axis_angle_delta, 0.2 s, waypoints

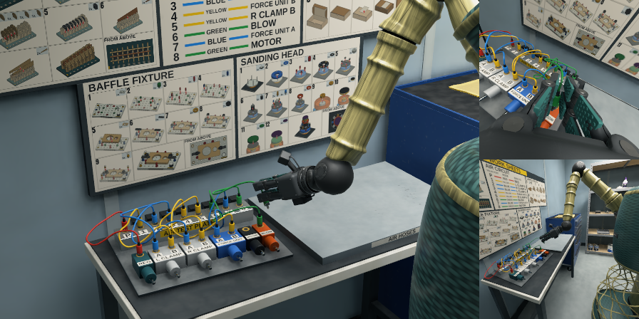R 743 -70 168, 88 11 -46, 12 -99 0, 12. Base. Camera -415 922 931, 72 -57 -41, -63 -78 -2

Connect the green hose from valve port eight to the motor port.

position: -0.7 1.3 -0.5; rotation: 0.11 -0.97 -0.23 9.4; gripper: 0.0
base: 0.0 0.0 0.0
